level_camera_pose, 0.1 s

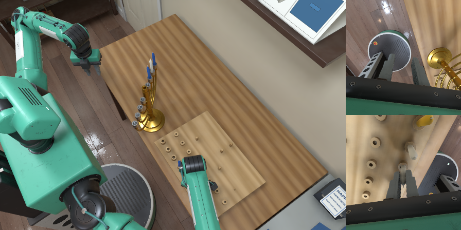R 46 1066 261, 0 100 0, -47 0 -88, 11. L -373 864 688, 0 100 0, 100 0 4, 34. Base. Camera 1146, -3 88 48, 100 3 0
R512767315500600500453500412011 L407716422500600500600500504034 B500500500

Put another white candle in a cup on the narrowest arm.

R512760315500600500453500412000 L407716422500600500600500503034
